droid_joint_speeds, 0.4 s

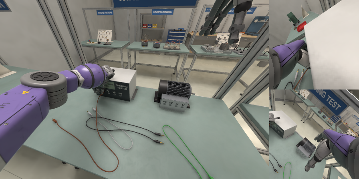R joints 13 139 40 106 119 -68 44, 442 -199 487, 0 0 -100, 100 0 0, 96, tips 15 -12 123, 21 106 124, 4 106 125, -13 107 122. L joints 105 21 -107 46 63 -82 115, 658 290 76, 7 0 -100, -16 -99 -1, 8, tips 15 -36 124, 23 -60 126, 7 -58 125, -10 -43 56. Torso joints 471. Base. Camera 153 4 521, 78 4 -63, 5 -100 0

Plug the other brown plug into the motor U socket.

[0.00, 0.00, 0.00, 0.00, 0.00, 0.00, 0.00, 0.00, 0.000, 0.000, 0.000, 0.000, 0.000, 0.000, 0.000, 0.000, 0.000, 0.000, 0.000, 0.000, 0.22, 0.51, 0.01, 0.84, 0.15, -0.55, 0.70, 0.76, 0.000, 0.012, 0.000, 0.000, -0.012, 0.000, 0.000, -0.013, 0.000, 0.000, 0.005, 0.020, 0.000, 0.000, 0.000, 0.000]
